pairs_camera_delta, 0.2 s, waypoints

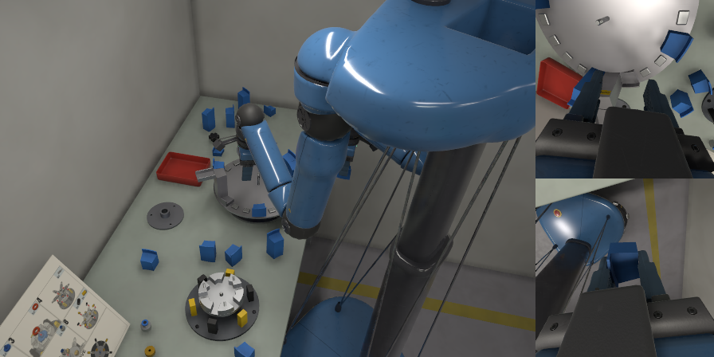R 266 -35 1589, -1 73 68, 28 -65 71, 35. L -69 -30 1430, -9 62 78, 12 78 -61, 56. Base. Camera 1159, 2 -73 -68

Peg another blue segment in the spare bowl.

R: position x=-28 y=+15 z=-27 rotation rx=-0.1 ry=-9.1 rz=-7.8 grip=-9 | L: position x=-30 y=+20 z=-12 rotation rx=+0.2 ry=-14.0 rz=-15.8
